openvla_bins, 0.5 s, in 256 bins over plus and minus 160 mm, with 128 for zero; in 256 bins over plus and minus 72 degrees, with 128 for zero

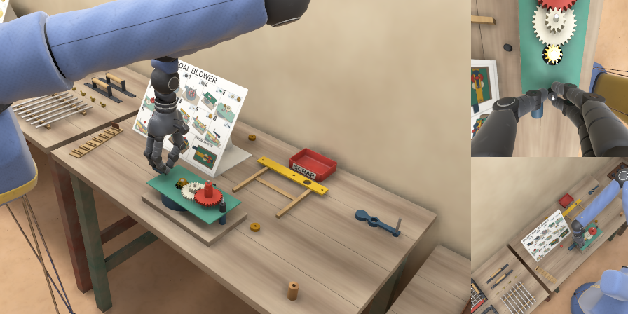R -204 20 1364, -6 86 51, -68 34 -65, 4, tips 0 -13 177, 15 13 178, -15 15 178. Base. Camera 889, 4 -83 -56

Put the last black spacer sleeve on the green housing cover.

128 134 132 128 128 128 0 128 128 128 128 128 128 128 128 128 128 128 128
